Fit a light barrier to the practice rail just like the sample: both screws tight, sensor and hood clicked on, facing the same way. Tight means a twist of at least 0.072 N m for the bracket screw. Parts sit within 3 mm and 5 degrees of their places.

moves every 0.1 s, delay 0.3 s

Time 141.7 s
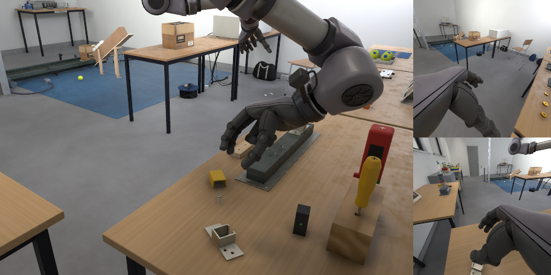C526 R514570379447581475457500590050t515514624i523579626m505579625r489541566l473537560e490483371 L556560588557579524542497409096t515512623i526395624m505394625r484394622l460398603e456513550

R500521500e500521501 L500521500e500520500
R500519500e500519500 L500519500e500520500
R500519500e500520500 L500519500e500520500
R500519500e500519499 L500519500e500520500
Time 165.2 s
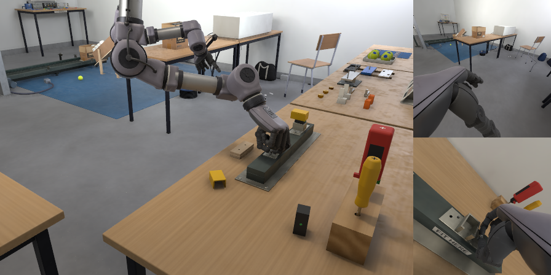C526 R546607450495598483582495443000t515534609i522555610m505544572r489540565l473538558e448548470 L510593649557579523541497409096t515512623i526395624m505394625r484394622l460398603e410549612

Rt500499500i500501500
hold
R500500500t500498500i500501500
Ri500502500
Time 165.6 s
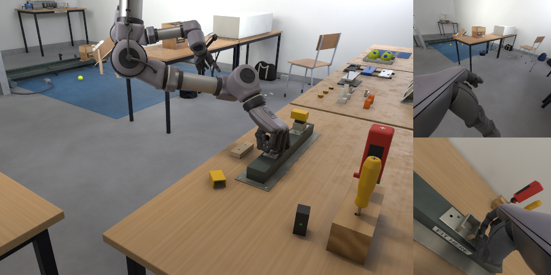C526 R546608450495598483582495443000t515534609i522555610m505544572r489540565l473538558e448548470 L510593649557579523541497409096t515512623i526395624m505394625r484394622l460398603e410549612

R500499500t500497500i500504500
R500493500t500496500i500506500m500500501r500500501l500500501
R500485500t500498500m500500502
R500476500l500500501
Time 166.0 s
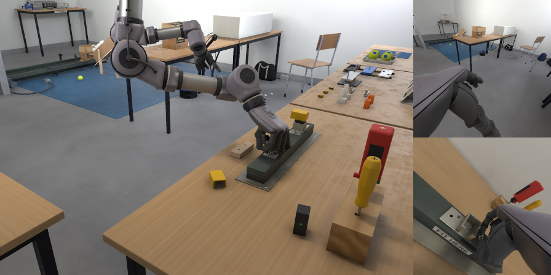C526 R546608450495598483582495443003t515532609i522557610m505544572r489540565l473538558e448548470 L510593649557579523541497409096t515512623i526395624m505394625r484394622l460398603e410549612

R500472500l500500501
R500482500
R500493500
hold
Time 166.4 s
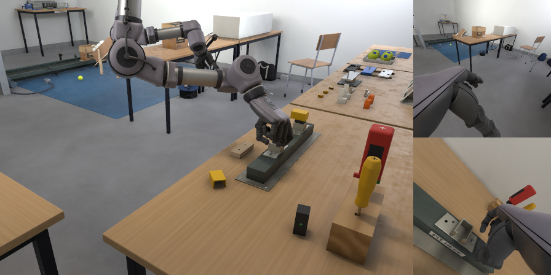C526 R546600450495598483582495443008t515530609i522562610m505544574r489540566l473538559e447547468 L510593649557579523541497409096t515512623i526395624m505394625r484394622l460398603e410549612

hold
R500498517500491500500t500499500i500501500
R499497536500481500500
R498501544500478500500
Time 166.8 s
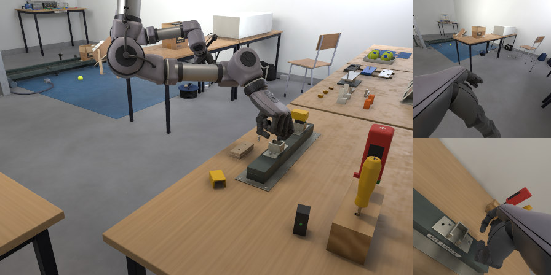C526 R546596450495598483582495443008t515530609i522562610m505544574r489540566l473538560e447546466 L510593649557579523541497409096t515512623i526395624m505394625r484394622l460398603e410549612

R499506544501478500500
R500509544501478500500
R499511544501478500500
R498513542501478500500
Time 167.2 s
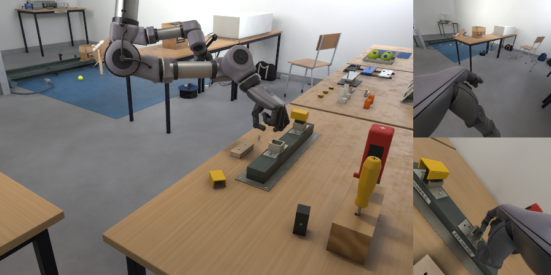C526 R546596465499598482594495466009t515529609i522563610m505544574r489540566l473538560e443548473 L510593649557579523541497409096t515512623i526395624m505394625r484394622l460398603e410549612

R499516540500478500500
R500522536500481500500
R500525531501484500500
R499519518501491500500
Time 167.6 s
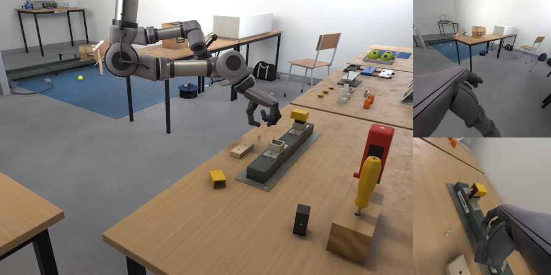C526 R546602484504598483600495499009t515529609i522563610m505544574r489540566l473538560e439551487 L510593649557579523541497409096t515512623i526395624m505394625r484394622l460398603e410549612

R499510505
R500505500
R500503500
hold
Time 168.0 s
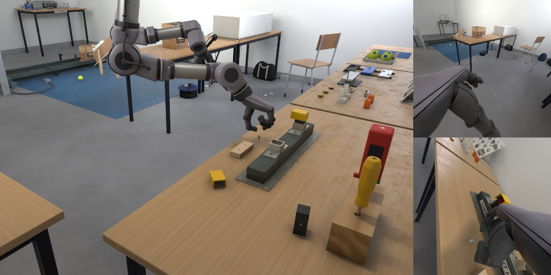C526 R546610495507598484598496518009t515529609i522563610m505544574r489540566l473538560e439552496 L510593649557579523541497409096t515512623i526395624m505394625r484394622l460398603e410549612

hold
hold
R500505499
R500510499500499500500
R501511500
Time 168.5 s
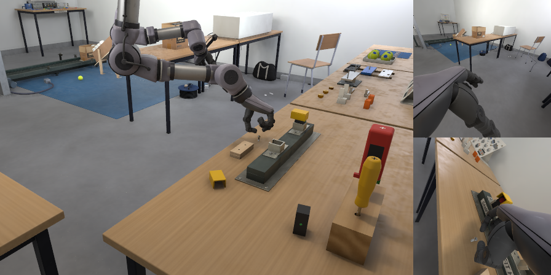C526 R546611495507598484598495518009t515529609i522563610m505544574r489540566l473538560e439552496 L510593649557579523541497409096t515512623i526395624m505394625r484394622l460398603e410549612

R501509500t501502500i500498500
R501507500i500499499l500500499
R500505500t500502500i500499500l500499500
R500502500l500500501
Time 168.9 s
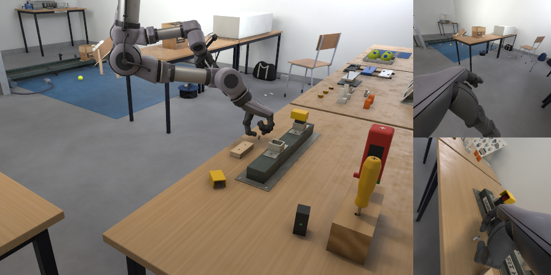C526 R546615495508599485598495519009t515529609i522563610m505544574r489540566l473538560e440552496 L510593648557579523541497409096t515512623i526395624m505394625r484394622l460398603e410549612

Rl500500501
hold
Rt500502500i500496500
Rt500504500i499495500
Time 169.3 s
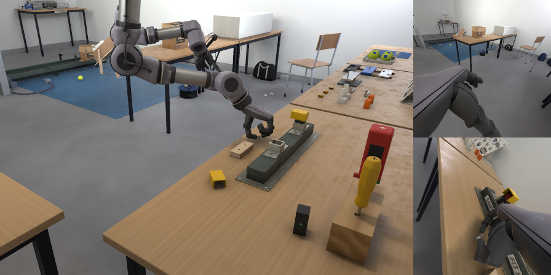C526 R546617495508598485598495519007t515531609i522562610m505544574r489540566l473537560e440552496 L510593649557579523541497409096t515512623i526395624m505394625r484394622l460398603e410549612

Rt500504500i499495500
Rt500504500i500497500
Rt500503500
Rt500499499i500499499l500500499
Rm500500499r500500499
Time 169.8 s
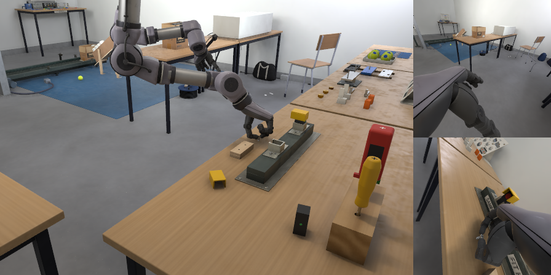C526 R546617495508598485598495519001t515535609i522557610m505544574r489540566l473537560e440552496 L510593649557579523541497409096t515512623i526395624m505394625r484394622l460398603e410549612

Rl500500498
R500499500t501501500i500498500
R500496500m500500499
R500493500t500501500
